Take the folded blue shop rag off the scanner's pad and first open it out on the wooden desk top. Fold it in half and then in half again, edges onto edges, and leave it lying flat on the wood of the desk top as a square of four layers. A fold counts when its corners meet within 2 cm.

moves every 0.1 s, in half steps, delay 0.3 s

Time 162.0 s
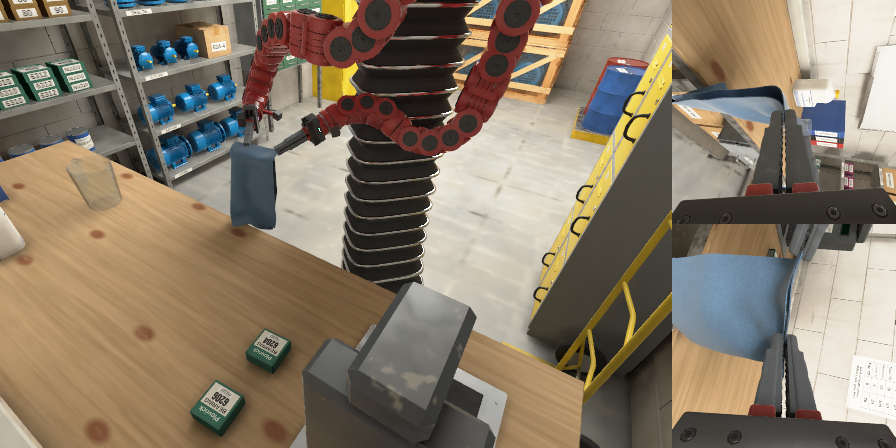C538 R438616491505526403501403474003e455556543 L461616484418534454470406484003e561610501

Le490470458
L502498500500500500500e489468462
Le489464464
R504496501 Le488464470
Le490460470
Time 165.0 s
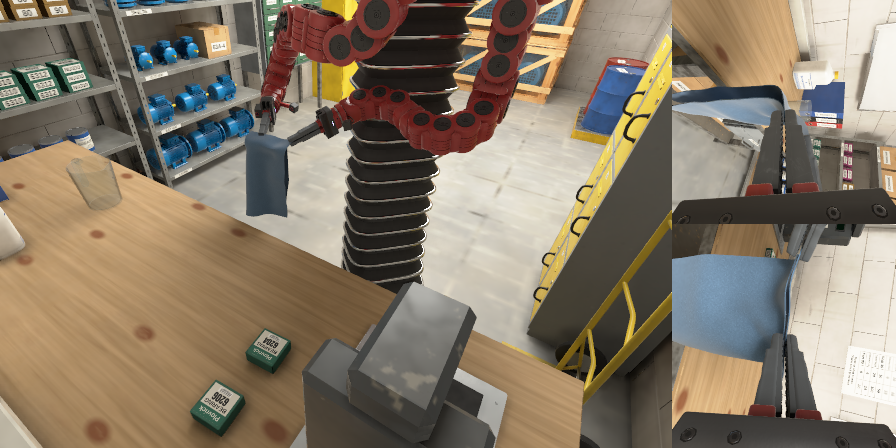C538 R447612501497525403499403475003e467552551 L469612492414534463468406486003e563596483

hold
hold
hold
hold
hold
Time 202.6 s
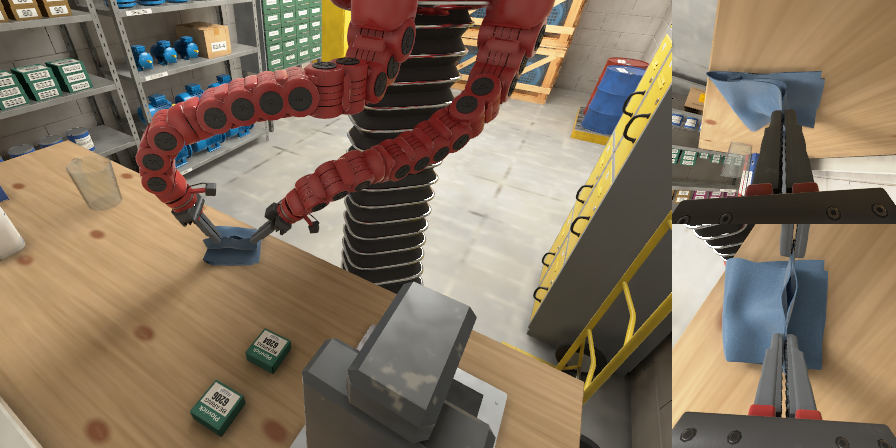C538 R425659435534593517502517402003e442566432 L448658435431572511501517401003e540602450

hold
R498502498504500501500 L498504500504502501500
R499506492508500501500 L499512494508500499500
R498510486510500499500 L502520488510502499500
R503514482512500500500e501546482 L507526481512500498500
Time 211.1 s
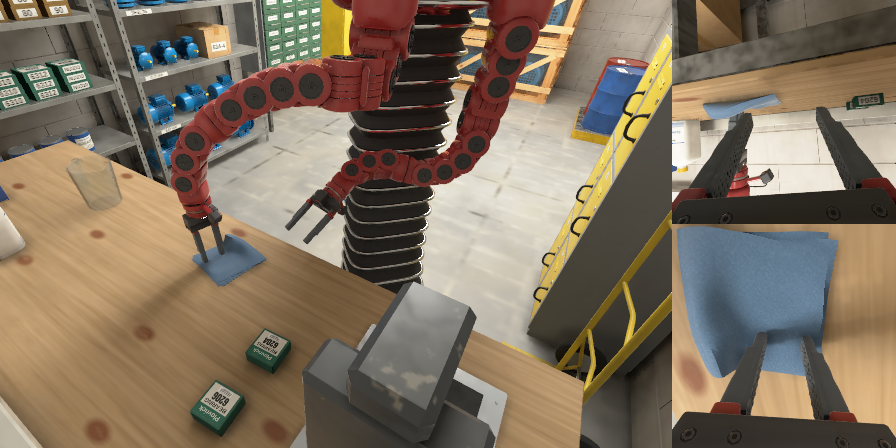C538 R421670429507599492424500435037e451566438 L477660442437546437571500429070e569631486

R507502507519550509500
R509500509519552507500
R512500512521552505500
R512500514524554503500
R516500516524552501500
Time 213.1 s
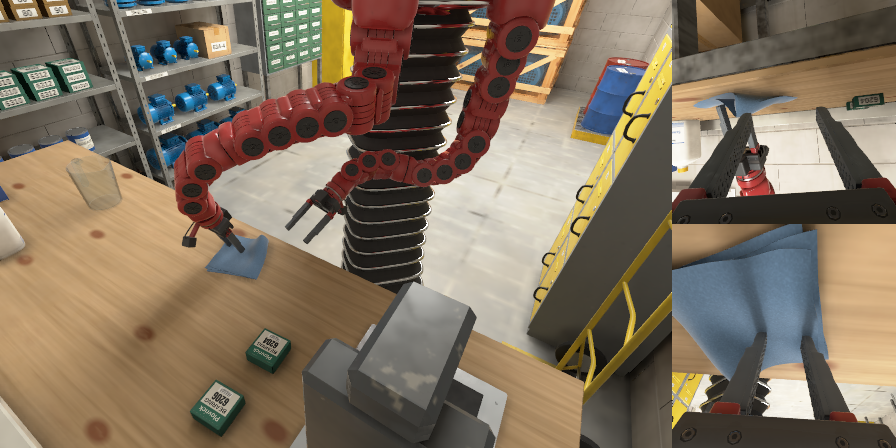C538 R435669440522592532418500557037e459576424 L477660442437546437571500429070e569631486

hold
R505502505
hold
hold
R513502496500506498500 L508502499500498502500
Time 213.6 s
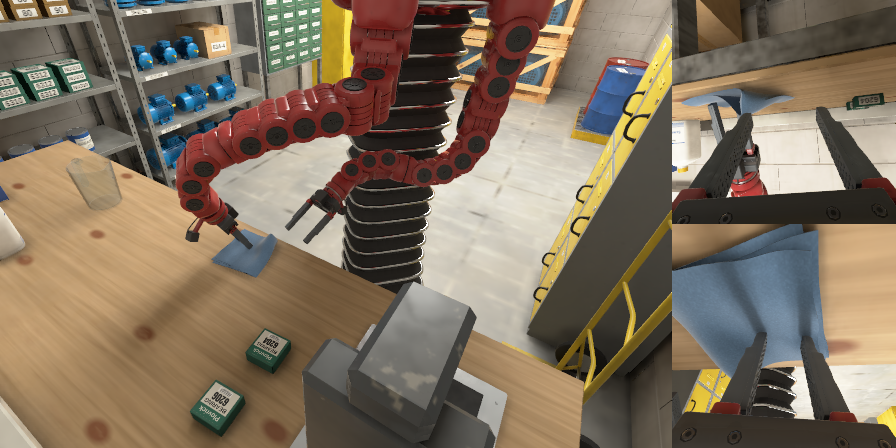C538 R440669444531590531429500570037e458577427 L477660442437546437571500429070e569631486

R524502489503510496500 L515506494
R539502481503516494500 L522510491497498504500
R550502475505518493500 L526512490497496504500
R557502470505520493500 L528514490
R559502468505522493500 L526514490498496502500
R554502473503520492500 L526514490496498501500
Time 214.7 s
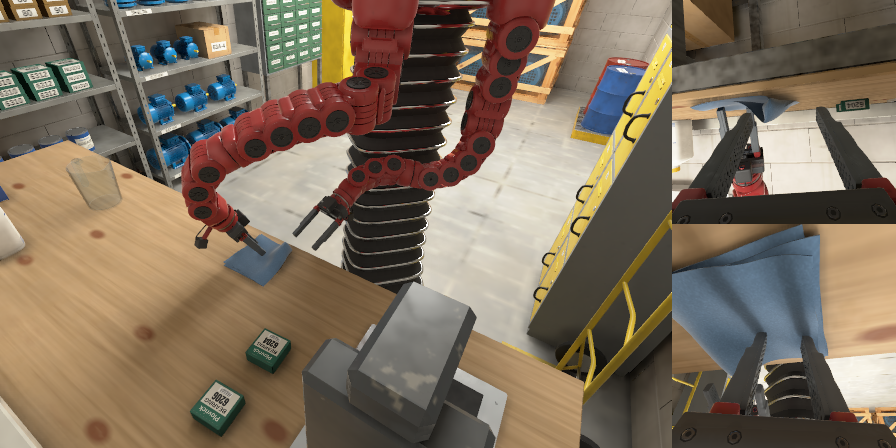C538 R452669438540587530441499581037e461576423 L483664439438543435573500431070e575634485

R479490517503464496500 L519508495
R477494519502460498493
R479496519502462498500
R481498518502466498493 L504500501
R488498514502476498500
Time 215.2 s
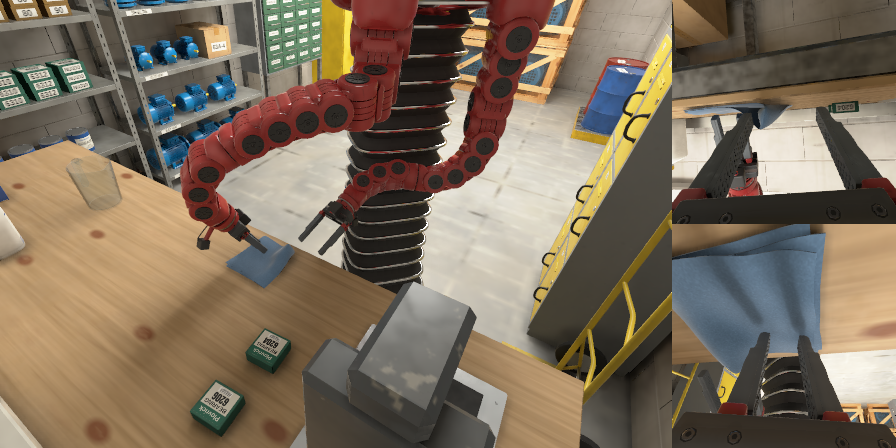C538 R452667439540585534435500576030e460574421 L487666437438541433574500433070e579636485

R495498509502486498494
R499498506
R501498504500498500497
hold
R502498502500500500497
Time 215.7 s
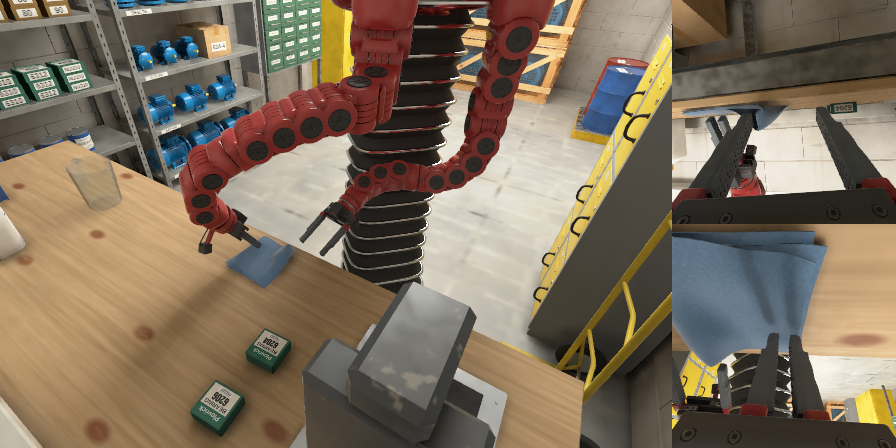C538 R449667441534584542421500562010e462576419 L488666437438541433574501433070e580636485

L500498502
R497500504 L487502494498504502500
R493502505 L473504488493508503500
R493504507 L464506481493510505500
R495506505 L463502478493512507500
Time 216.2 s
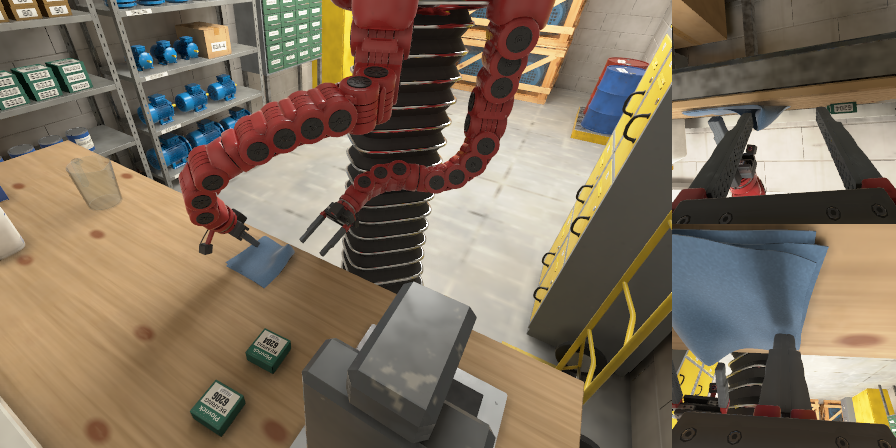C538 R448667441533584543421500561000e462576419 L488666437438541433574501433070e580636485

R499508504 L467500477493512507500
R502508502 L473500476493512505500
R502506502 L475496480495512505500
R502504502 L479498481495510505500
L476498486495510505500
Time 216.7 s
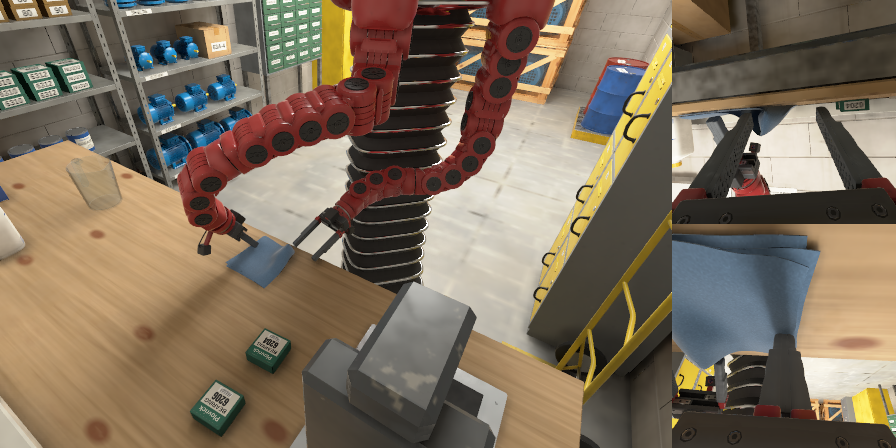C538 R447668442534584543421500561000e461578419 L482668433434536434570500429070e577636483

L473496490495508507500
L469494493495506507500
L464494495495502507500
L462496495495498505500
L462496497495494505500
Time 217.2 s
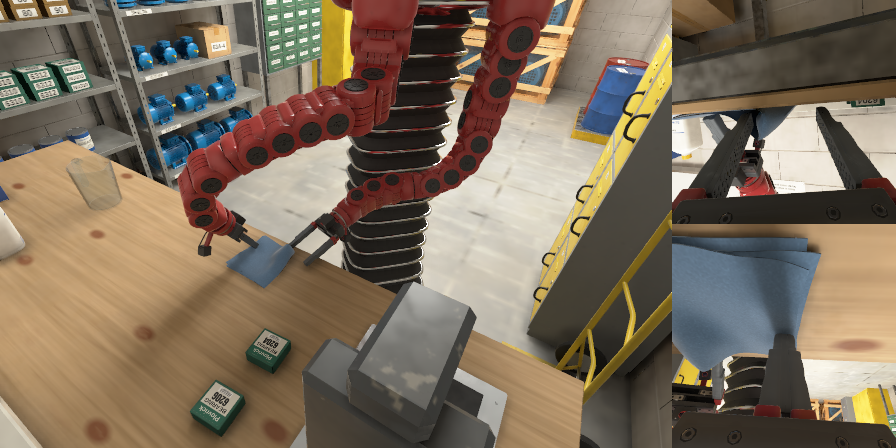C538 R447669442534584543421500561000e461579419 L477668429429531437566499425070e574636480

L474498500
hold
L493496503
hold
hold
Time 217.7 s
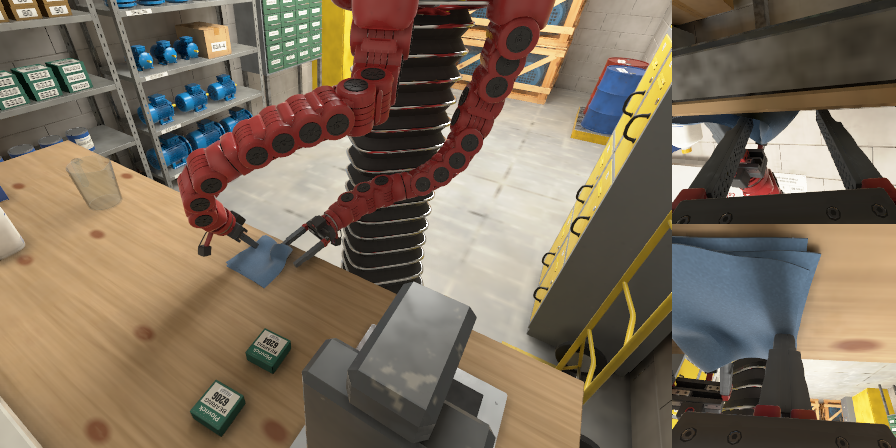C538 R447669442534584543421500561000e461579419 L470667428428526436566500425070e567636481

hold
hold
hold
hold
L500500502
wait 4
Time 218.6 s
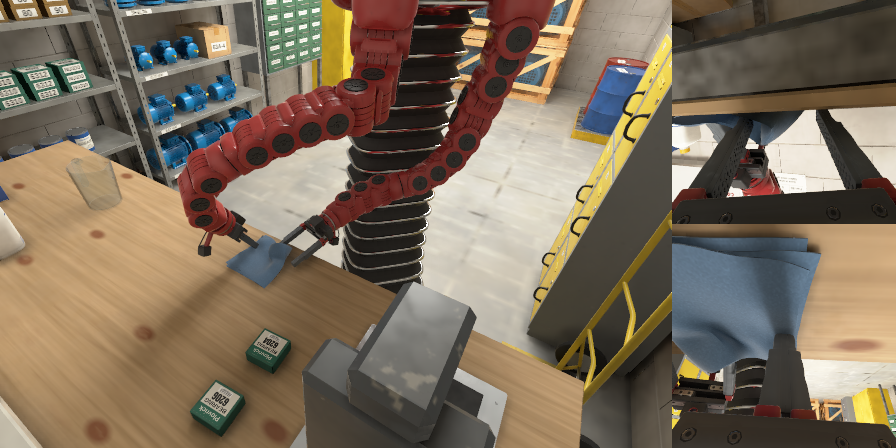C538 R447669442534584543421500561000e461579419 L469667428428526435567500426070e566635482

L504498501500498502500
L508496497497494504500
L515494496495492505500
L517492496495490505500
L519490497495490503500
L517490496497490504500
L517490496497488504500
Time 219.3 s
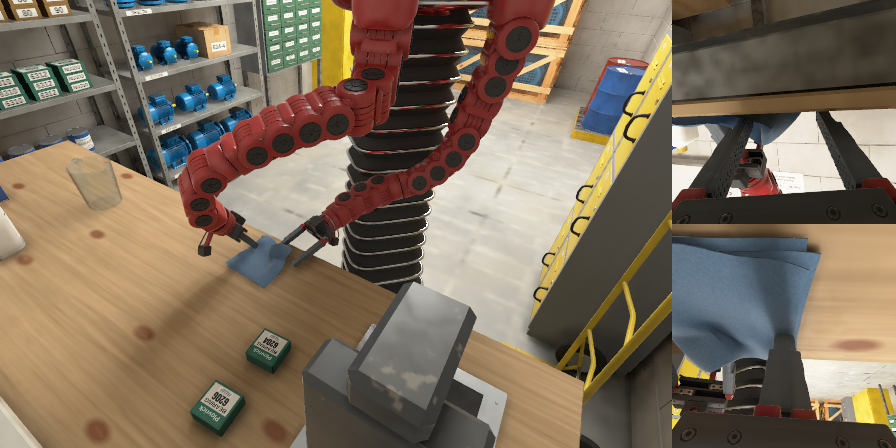C538 R447669442534584543421500561000e461579419 L470667428429525434568500427070e565636482

L517492494497488504500
L519492495498486502500
L519494495496488501500
L519494495496488501500
L519496495496488501500
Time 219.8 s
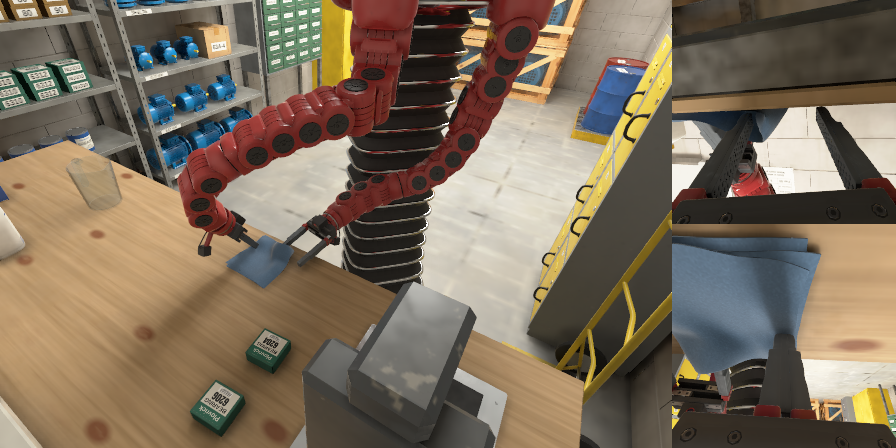C538 R447669442534584543421500561000e461579419 L474666426434521428574501432070e566636485

L519496495498486502500
L519496495498488502500
L519498497500488502500
L519500497500490500500
L519502497500490500500
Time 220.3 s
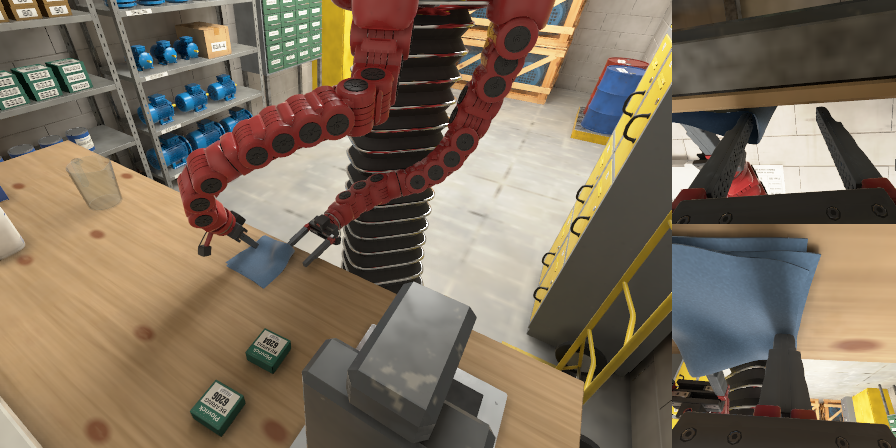C538 R447669442534584543421500561000e461579419 L477665425439519423578500438070e565637486

L514500498500492500500
L510500499
hold
hold
hold
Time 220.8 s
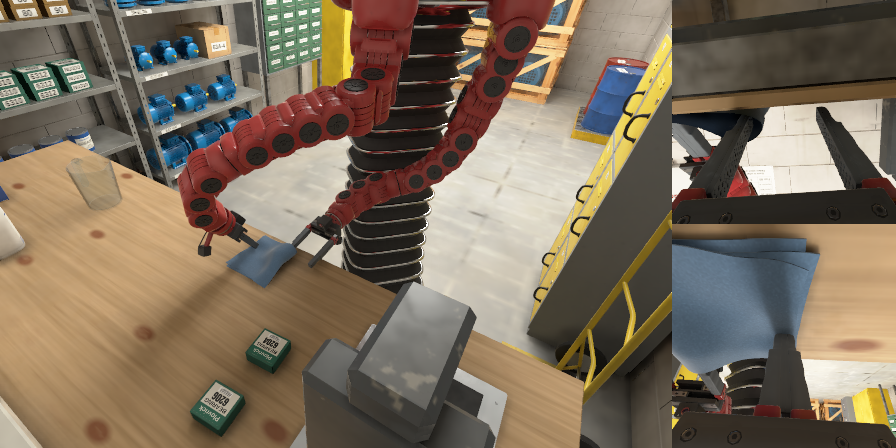C538 R447669442534584543421500561000e461579419 L480666424444519419582500443070e565637488

L490500503498510502500
L477504503496520501500
L466506499496528501500
L458506496498530502500
L454504493500528500500
L455504489500524500500
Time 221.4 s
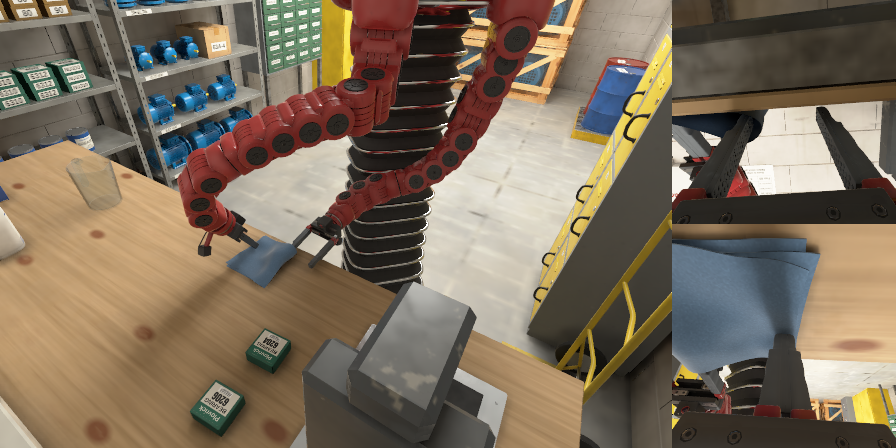C538 R447669442534584543421500561000e461579419 L479666424442518421581500441070e565637487

L455502488
L460500486
L472500486
L482492487502498498500
L504492486502490498500
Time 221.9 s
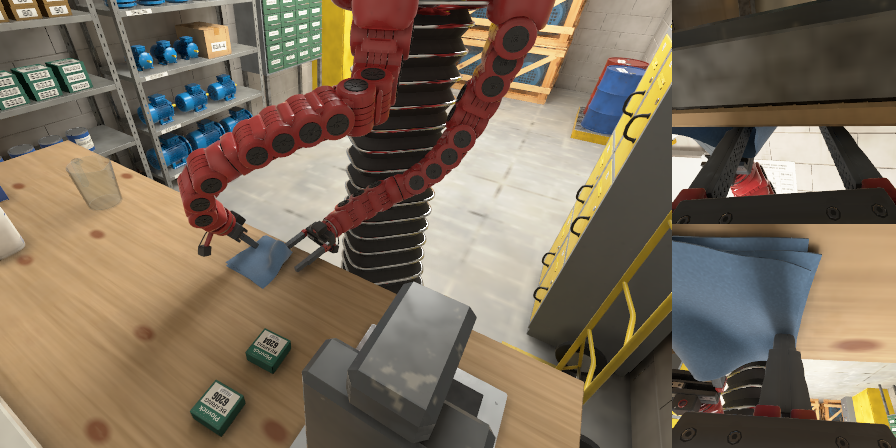C538 R447669442534584543421500561000e461579419 L471667423429516431570500429070e563635482

L516486488500482498500
L524488489500478500500
L527490492500476500500
L527494494500478500500
L525496496500480500500
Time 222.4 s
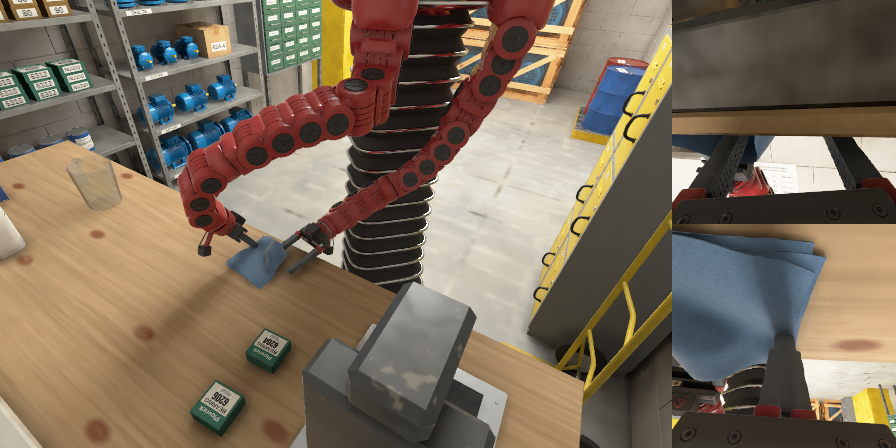C538 R447669442534584543421500561000e461579419 L468666420431517430571500430070e558633482

L523498497500482500500
L520500499500484500500
L518500499500486500500
L516502498e482490512
L510502499500494500500
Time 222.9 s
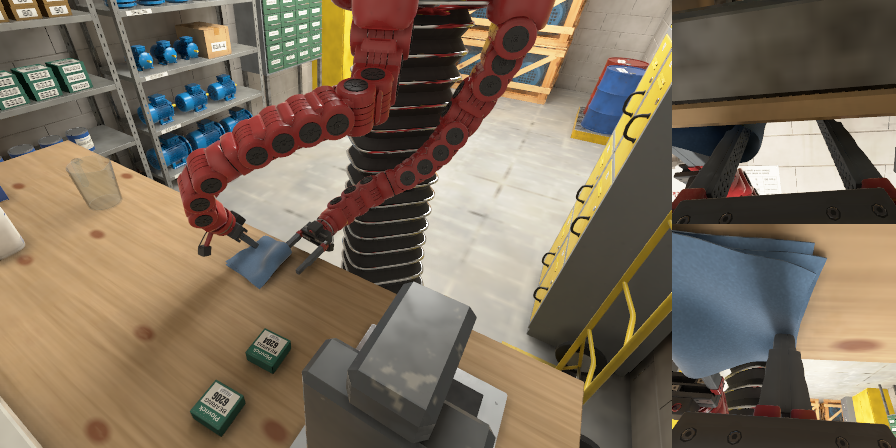C538 R447669442534584543421500561000e461579419 L473666418441517421580500440070e557633485

hold
L504498501500496500500
hold
hold
hold
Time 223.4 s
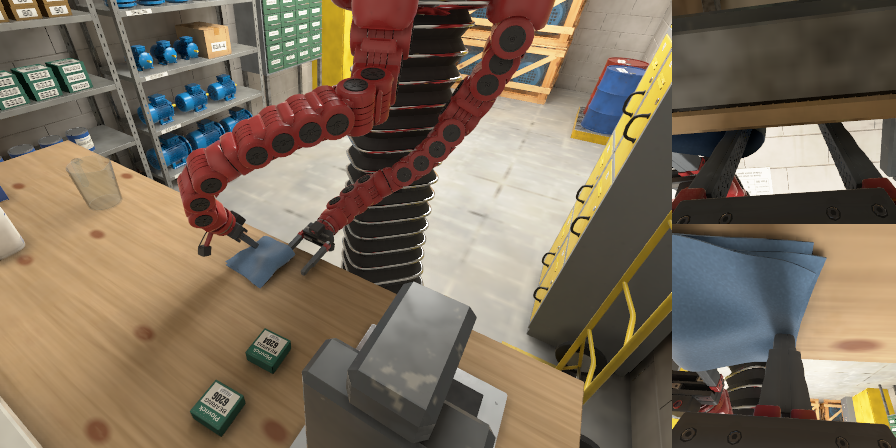C538 R447669442534584543421501561000e461579419 L475666418446517418583500445070e555632487

L493502505500510500500
L483504508500518500500
R501502504 L473506508500526502500
R503502507 L465504507500528502500
R506502511 L459502502500526500500
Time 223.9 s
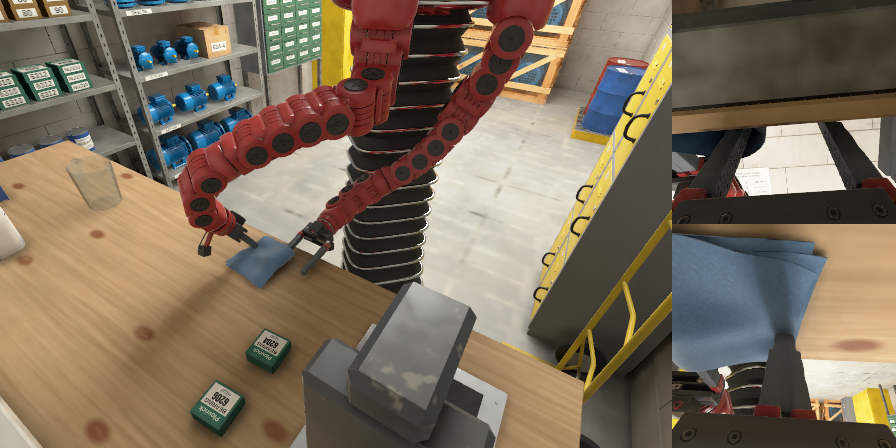C538 R447669442534584543421501561000e461579419 L475666418446517418584500445070e555632487

R508502513 L458502500500524500500
R510502516 L458500496500518500500
R508502513 L460500498
R508502513 L472500498500508498500
L482494497502502498500
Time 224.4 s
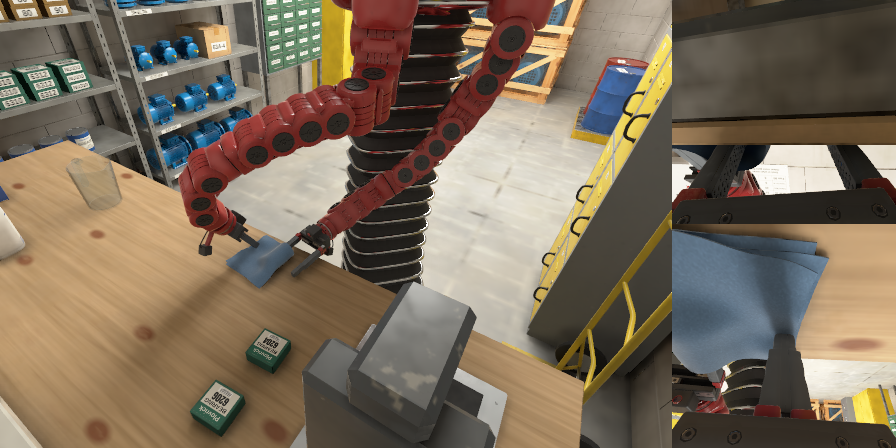C538 R448669442534584543421500561000e461578419 L469667418434516427574500433070e555631483

L501488492500498498500
L516486488500494498500
L524486487500492500500e519502495
L525490492500492500500e519508495
L523490491500490500500e519506497
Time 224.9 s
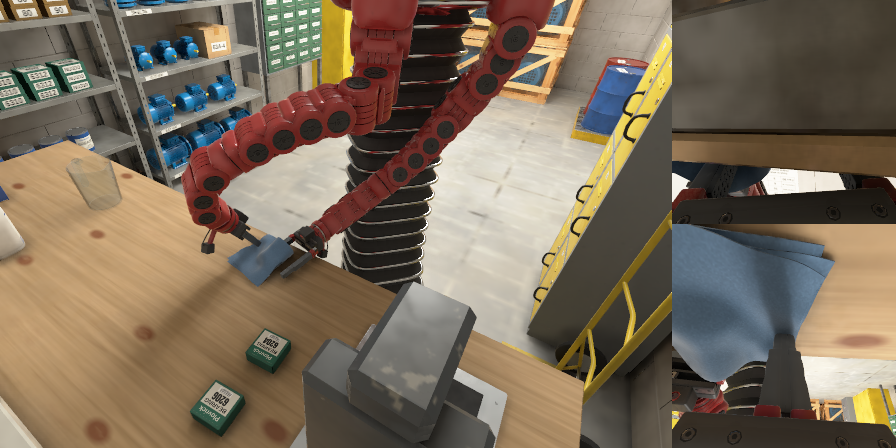C538 R449669444534584543421501561000e462577420 L463667417430517431570500429070e550629482

L523494493500490500500
L525496494500488500500
L523498497500488502500
L522502499500488500500
L520504501500488500500
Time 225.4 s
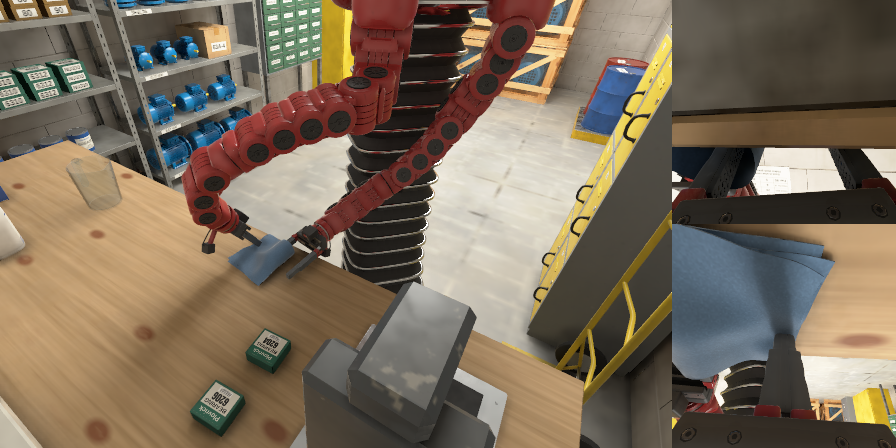C538 R449669444534584543421501561000e462577420 L467666415434518427574500433070e553630482

L516504500500490500500
hold
L506498501
hold
hold
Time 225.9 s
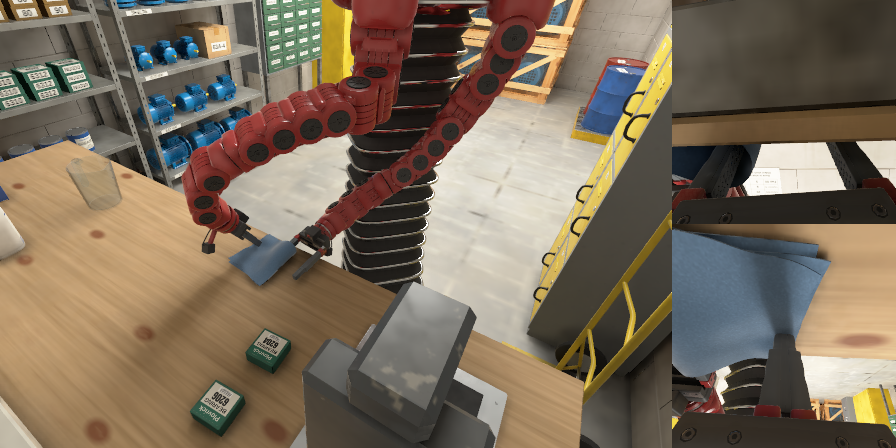C538 R449669444534584543421501561000e462577420 L471666414439518423579500438070e553630483

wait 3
R499500504
R500488500
R503472496e499468496
R504460486e493456491 L502496500
R508454471502502500500e495452481
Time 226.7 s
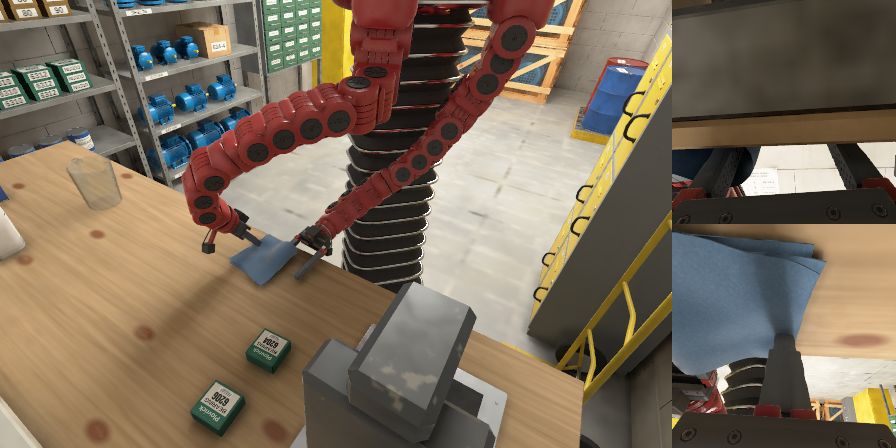C538 R449669444534584543421501561000e462577420 L471667414440518422580500440070e553630484

R512452443507506497500
R520456420511510494500
R524464400511510492500
R529476395509508491500e500524443
R532488404e497518451
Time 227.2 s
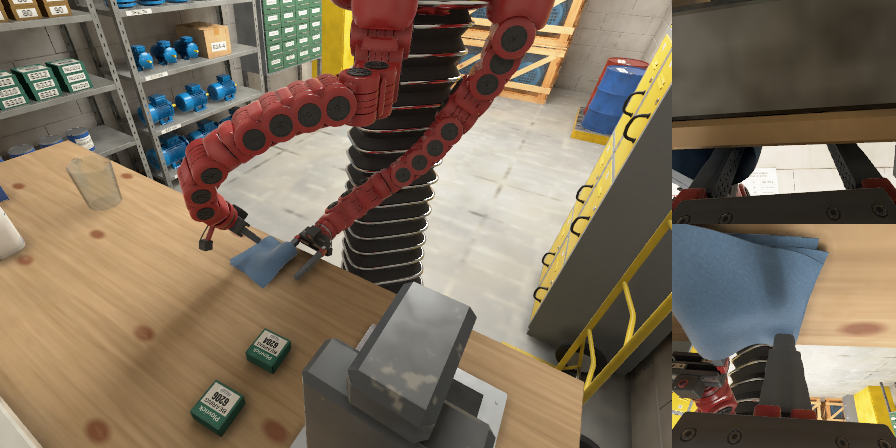C538 R450662439534583544422500562000e462571418 L471667414441517421580500440070e553631484

R531494412e492508456
R529498423500502498500e495506465
R526500433e496512471
R521500454e499510482
R514500474e499508492
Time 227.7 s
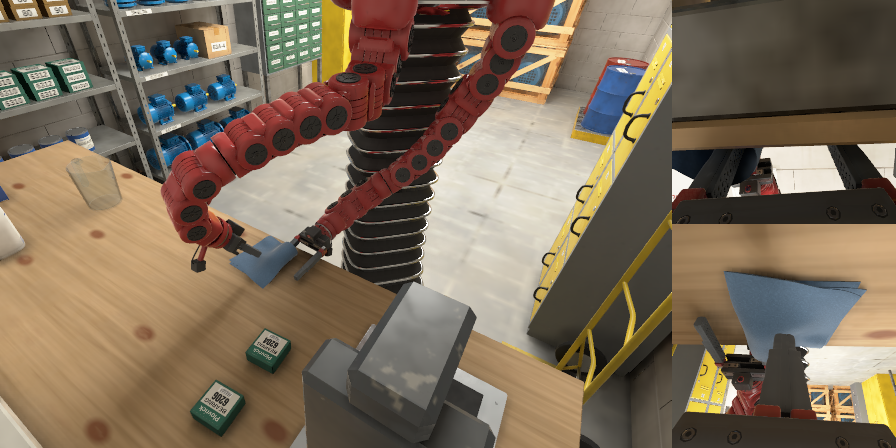C538 R454659420539579547424499565000e462573407 L471667414441518421580500440070e553630484

hold
hold
hold
hold
R490492531498498502500
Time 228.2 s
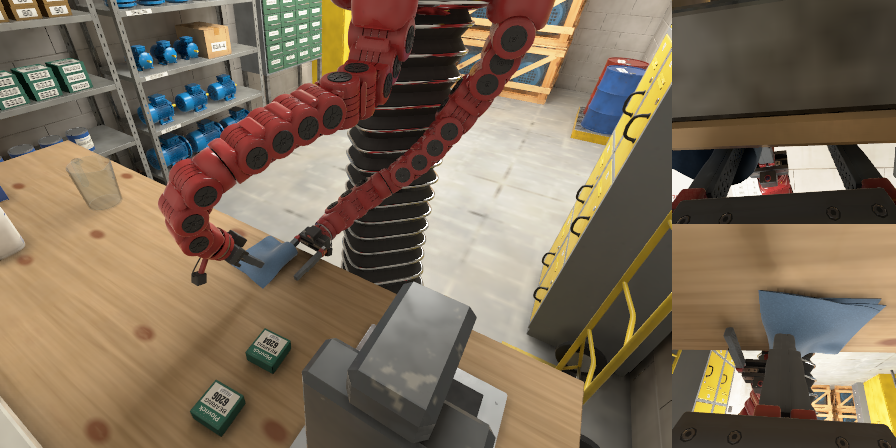C538 R457659413540579546424499565000e462573403 L471667414441518421580500440070e553631484

R480488558497496504500
R474488581495494503500e479450531
R476492594493494503500e494464544
R478506600491492505500e506492553
R480520608493492505500e518512557
R481534606493492505500
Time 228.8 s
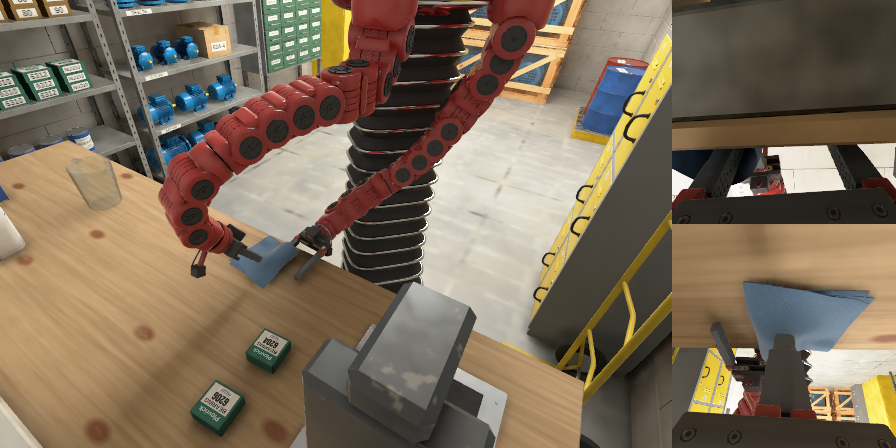C538 R455658419538580546424499565000e459568406 L471667414441517421580500440070e553631484

R484542597495494505500
R485544573
R491540547
R496534526500498502500
R500528514 L500496502
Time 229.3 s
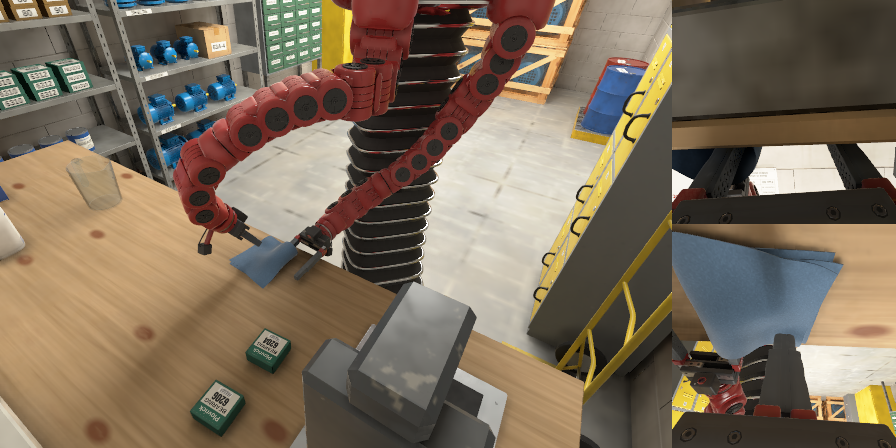C538 R451662437535583543421501561000e460568416 L471667414441517421580500440070e553630484

R501518506 L493500507498504500500
L482502514498508500500
R503504507 L473504516498514500500
R505504511 L469504516500518500500
R508502517e497494510 L472502510500516500500
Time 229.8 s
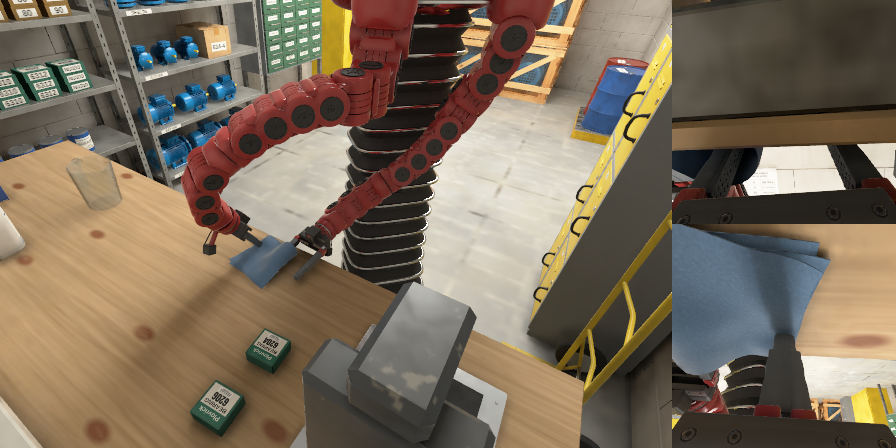C538 R450669443533584544420500560000e459574419 L471667414440517422580500440070e553630484

R513502522e494488513 L476502511500514500500
R516502527 L480500509
R518502527 L483498508500506500500
R515502524 L485496504
R513504520
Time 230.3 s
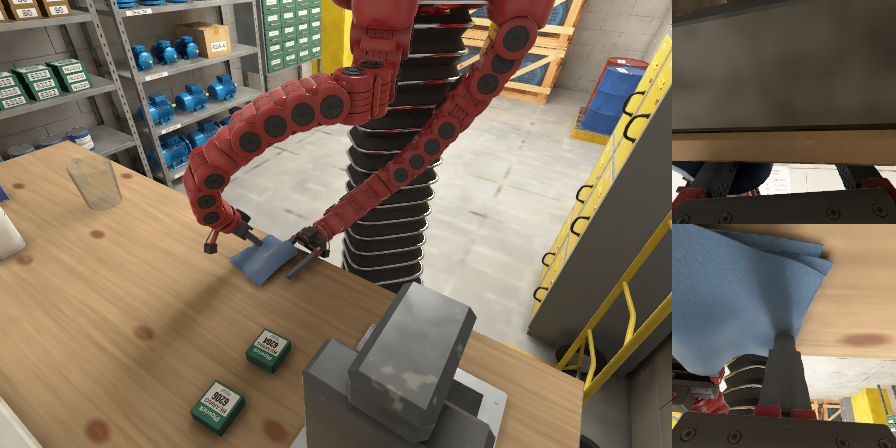C538 R450669444533584543420500560000e459573420 L466668416434517427574500433070e551630483

L498494500
L506492499500498500500
L515488494500496500500
R505502507 L519486493500494500500
L524488489500492500500
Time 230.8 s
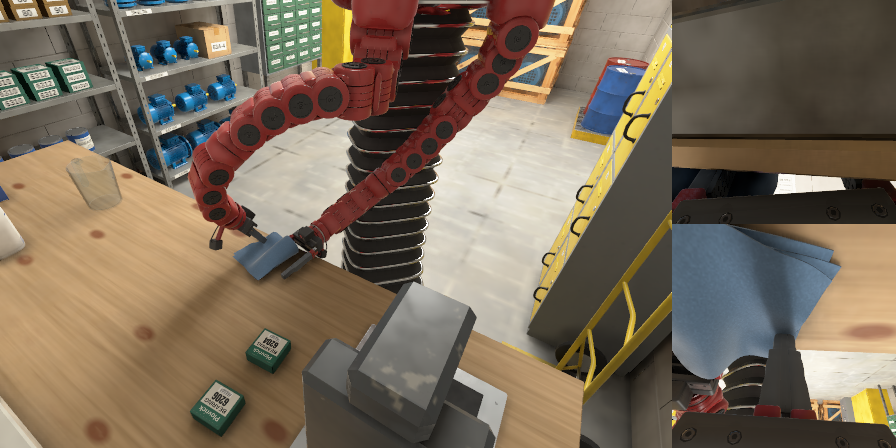C538 R452669448533584543420500560000e459571423 L463667417432516429572500431070e548629483

L523492491500492500500e519508497
L525494492500490500500e514510498
L525494492500488500500
L521496493500490500500
L519498497500490500500
